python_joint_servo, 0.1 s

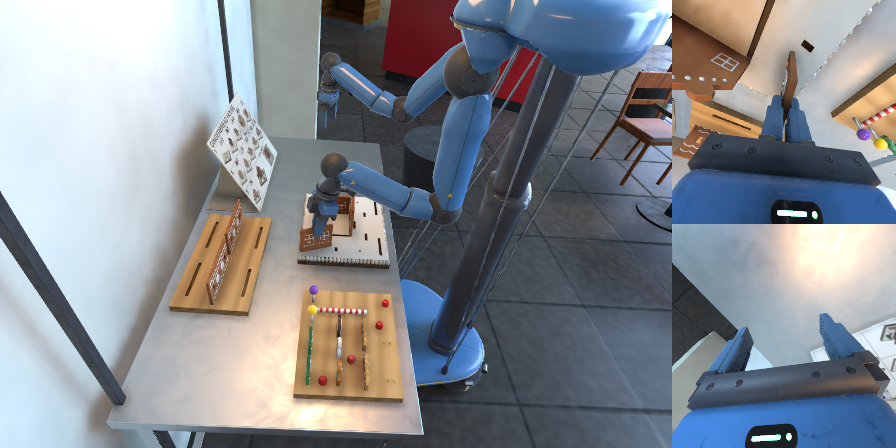R joints 4 28 88 0 -115 -4, 584 -255 185, 0 0 -100, 0 100 0, 94. L joints 13 -11 123 -5 -103 28, 380 305 110, 13 12 -98, -68 74 0, 11. Torso joints 786. Base. Camera 58 1104 872, 24 -72 -65, -93 -37 7
right.servo_j([0.078, 0.484, 1.527, 0.000, -2.009, -0.078])
right.gripper.move(0.094)
left.servo_j([0.230, -0.187, 2.139, -0.086, -1.794, 0.488])
left.gripper.move(0.011)
torso.move(0.786)
base.move(0.000, 0.000, 0.000)

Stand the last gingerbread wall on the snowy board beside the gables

left.servo_j([0.230, -0.179, 2.160, -0.087, -1.822, 0.486])
left.gripper.move(0.000)
